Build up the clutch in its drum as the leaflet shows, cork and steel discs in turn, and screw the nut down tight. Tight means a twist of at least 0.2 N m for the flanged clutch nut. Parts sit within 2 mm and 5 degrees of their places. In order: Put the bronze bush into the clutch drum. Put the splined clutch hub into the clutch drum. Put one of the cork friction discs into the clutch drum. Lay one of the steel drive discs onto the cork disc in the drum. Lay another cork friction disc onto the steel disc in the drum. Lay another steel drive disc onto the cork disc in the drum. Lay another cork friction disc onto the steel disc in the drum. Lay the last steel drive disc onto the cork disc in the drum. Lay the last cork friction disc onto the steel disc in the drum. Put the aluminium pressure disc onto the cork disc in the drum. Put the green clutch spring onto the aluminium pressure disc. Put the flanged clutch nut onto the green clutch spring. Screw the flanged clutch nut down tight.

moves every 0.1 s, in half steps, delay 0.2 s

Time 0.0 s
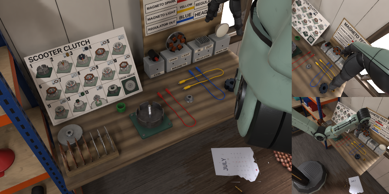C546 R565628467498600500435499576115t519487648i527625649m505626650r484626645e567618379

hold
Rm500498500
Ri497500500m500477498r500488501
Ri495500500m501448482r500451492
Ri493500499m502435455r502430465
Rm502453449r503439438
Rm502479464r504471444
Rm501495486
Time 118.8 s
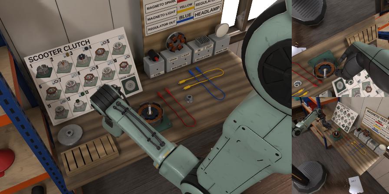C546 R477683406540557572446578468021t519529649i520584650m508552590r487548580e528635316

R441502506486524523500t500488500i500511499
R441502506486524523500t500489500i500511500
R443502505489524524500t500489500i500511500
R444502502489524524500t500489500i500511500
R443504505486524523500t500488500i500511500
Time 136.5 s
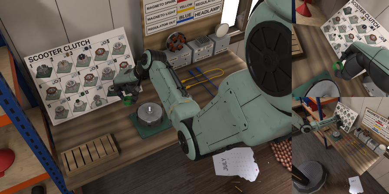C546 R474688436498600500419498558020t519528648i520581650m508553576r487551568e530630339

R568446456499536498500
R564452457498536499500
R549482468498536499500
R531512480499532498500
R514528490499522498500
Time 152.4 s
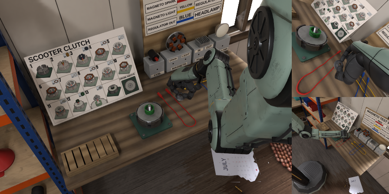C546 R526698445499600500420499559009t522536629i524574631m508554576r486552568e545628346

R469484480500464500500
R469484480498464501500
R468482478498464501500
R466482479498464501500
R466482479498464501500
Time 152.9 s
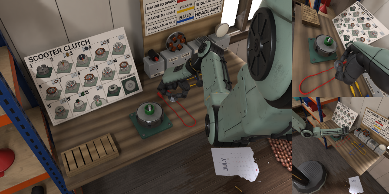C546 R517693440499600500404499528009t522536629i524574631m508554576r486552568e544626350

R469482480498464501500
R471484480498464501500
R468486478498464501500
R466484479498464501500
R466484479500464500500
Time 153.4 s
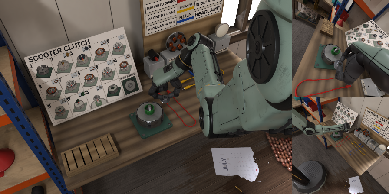C546 R507688433499600499401499489009t522536629i524574631m508554576r486552568e540623356

R467484481500464500500
R469482480498464501500
R471482480498464501500
R471482480500464500500
R470484478500466500500
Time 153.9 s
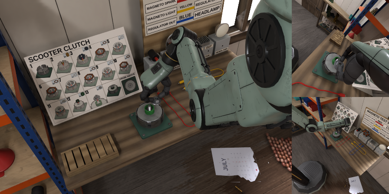C546 R500683428499600499409499459009t522536629i524574631m508554576r486552568e536620359

R476498482498466499500
R484510488498468499500t502508497
R490514495498476501500
R496516501500486500500
R499512502
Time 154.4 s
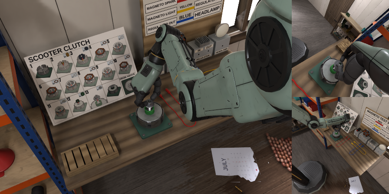C546 R493683423500600498428498431009t522536629i524574631m508554576r486552568e529616365

R498506501500498500500
R500500500
hold
hold
hold
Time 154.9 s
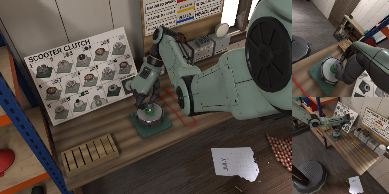C546 R493685423500600498430499428009t523536629i524574631m508554576r486552568e528614366

R501500502
R501502504501500498500
R501504504
R501506502
R500508500
R498510499
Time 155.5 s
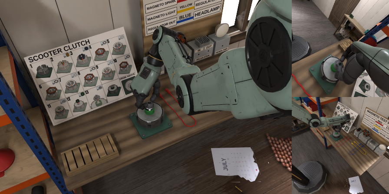C546 R493686424501600499430500428009t523536629i524574631m508554576r486552568e528614367

R498510499
R499508498
R499510498
R499512498
hold
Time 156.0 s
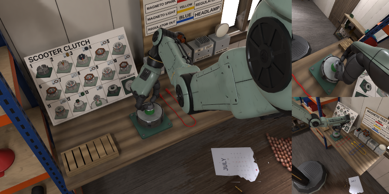C546 R493687424501600499430500429009t523537629i524574631m508554576r486552568e528614367

hold
R503508497500508500500t501509497i501492497
R507508496500520500500t501511495i502489495
R507508496498548501500t502512495
R507508496498574501500
R507508496500584500500
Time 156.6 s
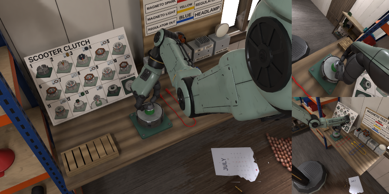C546 R493688424501600499422500437009t522537628i524574630m508554576r486552568e531618362

R507508496500586500500
R505508494500586500500
R505508494500584500500
R504508493500580500500
R502508493500574500500
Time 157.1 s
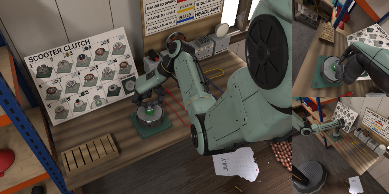C546 R494688424500600499400500504009t522537628i524575630m508554576r486552568e536629344

R502508493500566500500
R500508494500562500500
R500508494500560500500
R498508494500558500500
R498508494502554499500
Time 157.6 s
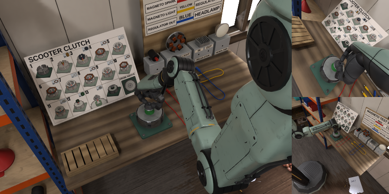C546 R494688425499600499429500571009t522537628i524575630m508554576r486552568e537635322

R497508497502554499500
R497508497500554500500
R495508497500554500500
R495508497499554498500
R495508497499554498500
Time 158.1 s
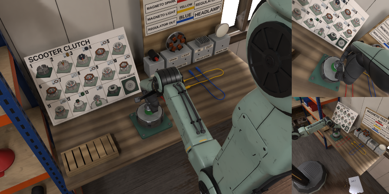C546 R494688424498600500469499595009t522537628i524575630m508554576r486552568e537636316

R496508499500556500500
R496508499500558500500
R494508500498560499500
R494508500498562499500
R494508502499568498500
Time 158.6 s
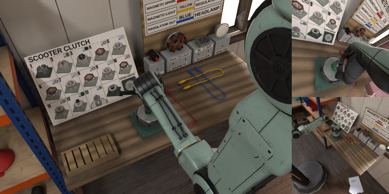C546 R495688424498600501528499596009t521537628i524575630m508554576r486552568e532635320

R494508502499574498500
R495508504498578501500
R495508504498584501500
R495508506498586499500
R495506506498586499500t505511496
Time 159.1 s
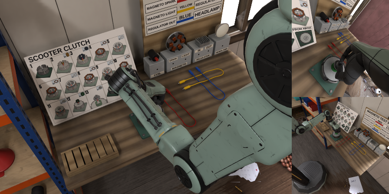C546 R495688424498600502578500562009t521537628i524574630m508554576r486552568e523632330

R495506506498584499500
R497506505498568499500t503506498i501493497
R498506507498534499500t499501500i500499500
R500500506t499499500i500501500
R499484504498502499500
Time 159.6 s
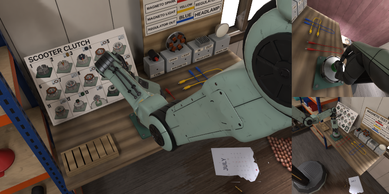C546 R494688423501600502599499488009t522537628i524575631m508554576r486552568e510620351

R499476502t500498500
R500484500t500496501i499504500m500499503r500499503
Rt501493502i499507500m500499508r500499506
Rt501493501i499508500m500498509r500499506
Rt501496500m500499508r500499506
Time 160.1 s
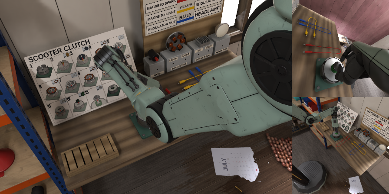C546 R494685424502600501599499487013t521534628i523578631m508553578r486552569e509619352

Rm500500506r501498505
Rt501499502i500502503m500500505r501498504
Rt501493511i500511513m499501517r501498503
Rt501480519i503526519m498519543r500499502
Rt501466517i504535514m499547556
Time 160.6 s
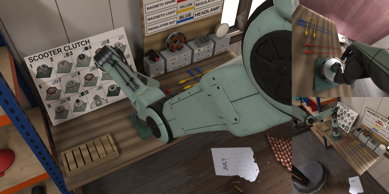C546 R494685424502600501599498487021t522528629i523585631m508552589r487549577e509619352

Rt500467508i507527505m501564542
Rt497479499i506513499m502555518
Ri504504499m502531502
Rt497498499m501513499
Rt499501500i501500500m500500499
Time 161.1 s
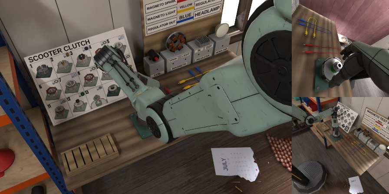C546 R494685424502600501599499487110t522489648i529624650m508613650r487548579e509619352

R500502500500494500500t500504501i500493501m500494500
R500502500500486500500t500508501i500490501m500490501
R500502500500466500500t500510501i500489500m500489501
R500502500500440500500t500511500i500490500m500489500
R501500498500424500500t500511500i500490500m500489500
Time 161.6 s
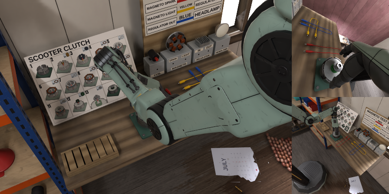C546 R494685424502600501600498492108t520492648i531618650m508618649r487548579e510620351

R499500498502418499500t500511500i500489500m500489500
R500500500502414501500t500511500i500489500m500489500
R500500500502418501500t500511500i500489500m500489500
R502500499502422501500t500510500i500489500m500489500
R502500499502426501500t500510500i500489500m500489500
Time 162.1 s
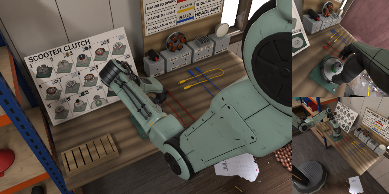C546 R494685425501600501581499559073t520509649i531601650m508601650r487548579e521631333

R502500499502432499500t500509500i500489500m500494500
R500500500501436502500t500509500i500495500m500495500
R500500500501440502500t500499500i500499500m500499500
R500500500502442501500t500506499i500496499m500494499r500500499
R500500500501444502500t500501500i500498500m500498500r500500501
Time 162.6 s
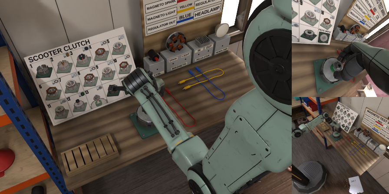C546 R494685424500600501525499597044t520524649i531585650m508587650r487548579e533635319

R500500500501446502500t500505500
R500500500501446502500t500507499i500497499m500497499r500500499
R502500499501446502500t500501500i500501500m499500500r500501500
R501500502501446502500t499500500i500501500m500501500
R501502502498446501500t500498501m500502501r500500501
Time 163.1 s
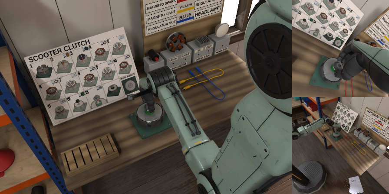C546 R494685424499600501471499596036t520529648i531583650m508583650r487548580e537636316

R500500500498444501500
R500500500500442500500
R501500502500440500500
R501500502498436501500
R501500502498432501500
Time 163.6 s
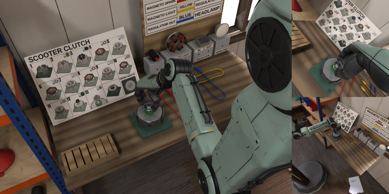C546 R494685424499600501426499567036t520529649i531584650m508584650r487548580e537635323

R500500500498426501500
R500500500498422501500
R500498500498418501500
R500498500498414499500
R501500502498412499500
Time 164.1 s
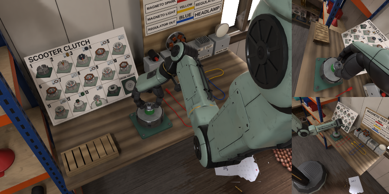C546 R494685424498600500400498505036t520529649i531584650m508584650r487548580e536629342

R500500500498414499500
R500498500498416499500
R499498498499414496500
R499498498499414496500
R499498498499416498500
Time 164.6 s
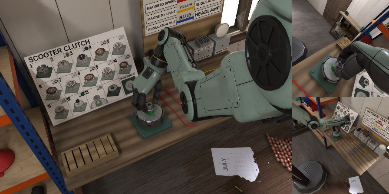C546 R494685424498600499429498430036t520529649i531584650m508584650r487548580e529615366

R500496500499416498500
R500498500499416496500
R498498501501438496500
R498498499501472496500
hold
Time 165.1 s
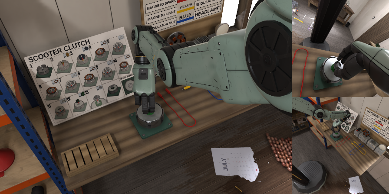C546 R495685424500600498502498400036t520529649i531584650m508584650r487548580e516599379

R502498499
R502500499500500500500
R500500500
hold
hold
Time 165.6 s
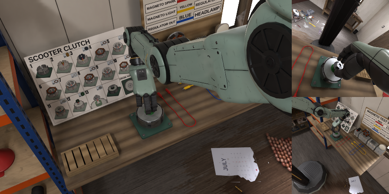C546 R494685424501600499515498401036t520529649i531584650m508584650r487548580e513598379

R502500499t500502500m500499500
R504500499t500505500i500497500m500496500
Rt500506500i500496500m500495500
Rt500506500i500496500m500495500
Rt500500499i500496500m500499500
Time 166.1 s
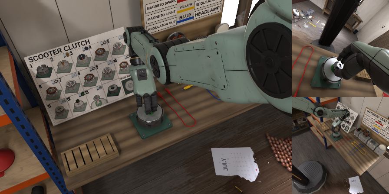C546 R495685424501600499515498401034t520531649i531583650m508583650r487548580e513598379

R499500498500504500500i500496500
R498502499500512500500i500496500
R498502501500534500500i500495500
R500500500500564500500t500499500i500495500
R502502499500580500500i500495500
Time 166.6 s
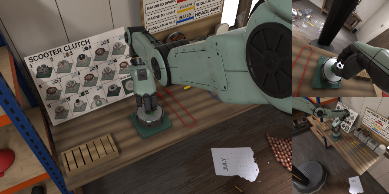C546 R495685423501600499511498401027t520532648i531577650m508580650r487548580e514599378

R502502499501586502500t500504500i499498499m500497499
R501502502501586502500t501513497i499494498m500493497r500500497
R501502502501586502500t502522494i498490496m499488496r500500496
R499502502502586501500t502521493i498489496m499487495
R501502504502586501500r500500496
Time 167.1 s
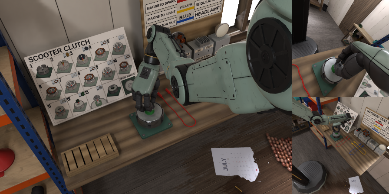C546 R494685423501600497436498423021t520536648i531573650m508580650r487548578e529615366

R501502504502586501500
R501502504502588499500r500500497
R503502503502586499500r500501497
R503502503502582499500r500501497
R506502505502580499500
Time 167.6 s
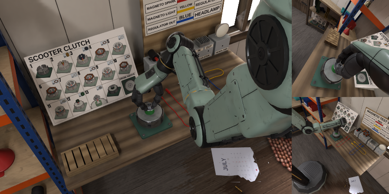C546 R494685423499600497401499488021t520537647i531573650m508580650r487549574e535627348

R506502505501574498500r500501497
R505504503501568498500
R505504503503566497500
R505504503501562498500r500501498
R505504503501558498500
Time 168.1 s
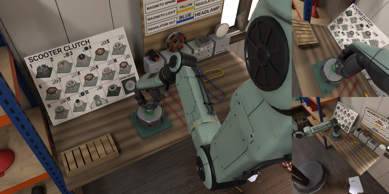C546 R493685423497600499418498557021t521537647i531574650m508580650r487550569e537634327

R507504502501556498500
R507504502501554498500
R507504502499556498500
R506504500499556498500
R506504500499554498500
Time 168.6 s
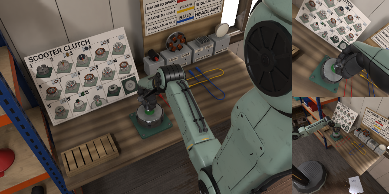C546 R493685424497600501460498592021t522537647i531574650m508580650r487551567e537636316

R506504500499554498500
R506504500499558496500
R506502500499560496500
R506502498499562498500
R506502498498564499500
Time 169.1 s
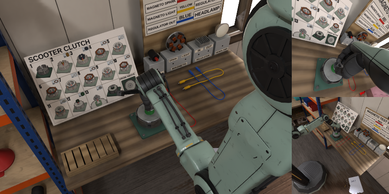C546 R494685424498600502518498598021t522537648i531574650m508579650r487551567e533636318

R504502499498570499500
R503502497498576499500
R503502497498578499500
R504502499498582499500
R504502499498584499500
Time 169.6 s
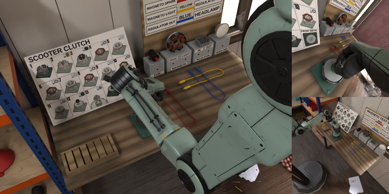C546 R494685425499600503570499571021t522537648i531574650m508579650r487551567e525633328

R504504499496582499500
R502504499496582501500
R501502498498562501500t500518495i498491497m500490496r500500501
R501502498498528499500t500508498i499499499m500496498r500499505
Rt499497500i500508500m500503499r500499508
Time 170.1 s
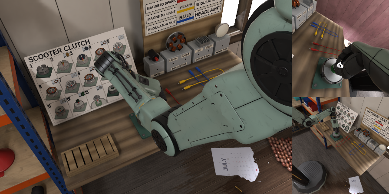C546 R495685425501600502600499494021t521536648i531573649m508579650r487551567e510620351

R501502498t499493501i500511501m500505500r500500509
Rt498492501i500511501m500505500r500499507
Rt498493501i500505501r500498505
Rt499495501i500501500
hold
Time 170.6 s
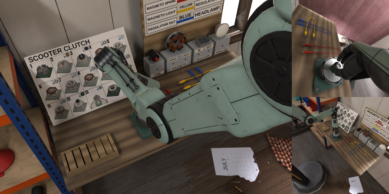C546 R495685424502600501599498487033t520531648i531583650m508583649r487550577e510619352

R498500501501496502500t500501500
R499500498501488502500
R499500498500468500500
R498500501500442500500
R501500502502424499500t500501500
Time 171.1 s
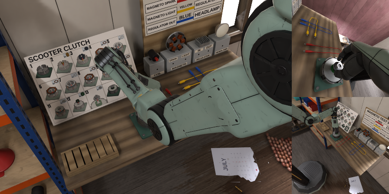C546 R495686424501600501600499491038t519527649i530584650m508584649r487548580e510620350

R500498500502418499500
R499498498502416499500
R502500499502418501500
R502502499501422502500
R500500500501424502500
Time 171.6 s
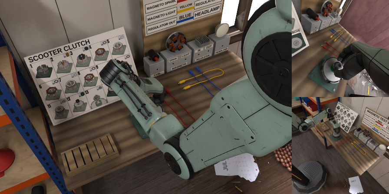C546 R494685424501600501582499557037t519528649i530584650m508584649r487548580e521631333

R500500500502430501500
R500500500502436501500
R502500499502440501500
R502502499501442502500
R500502500501444502500
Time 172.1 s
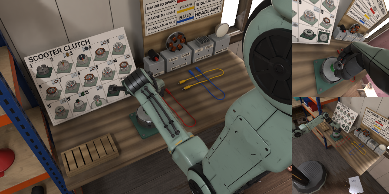C546 R494685424500600501526499597037t519528649i530584650m508584649r487548580e533636319

R501498502501446502500
R501498502501446502500
R500500500501446502500
R500500500501446502500
R500500500500446500500
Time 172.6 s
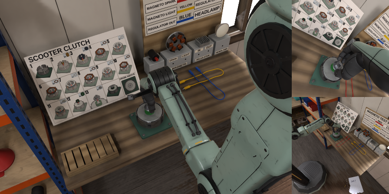C546 R494685424499600501472499596037t519528649i530584650m508584649r487548580e537636316

R501500502500446500500
R501500502498444501500
R500500500498438501500
R500500500498436501500
R500500500498434501500
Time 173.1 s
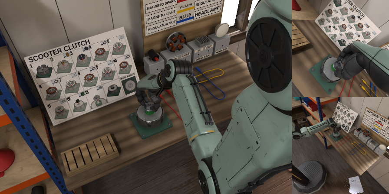C546 R494685424499600500423499563037t519528649i530584650m508584649r487548580e537635325

R500500500498426501500
R502500501498422501500
R501498502498418501500
R500498500498414499500
R500498500498412499500
